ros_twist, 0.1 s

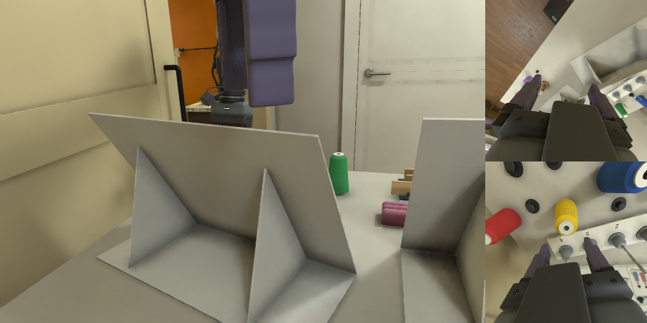R 249 -595 107, 10 8 -99, -77 64 -2, 68. L 319 -26 330, 0 0 -100, 0 -100 0, 94. Base. Camera 382 242 355, -18 -93 -31, -98 21 -6

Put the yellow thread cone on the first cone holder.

right_twist: {linear: {x: -0.081, y: -0.074, z: 0.067}, angular: {x: -0.26, y: 0.25, z: 0.31}}
right_gripper: {position: 0.068}
left_twist: {linear: {x: 0.000, y: 0.000, z: 0.000}, angular: {x: 0.00, y: 0.00, z: 0.00}}
left_gripper: {position: 0.094}
cmd_vel: {linear: {x: 0.000, y: 0.000}, angular: {z: 0.00}}
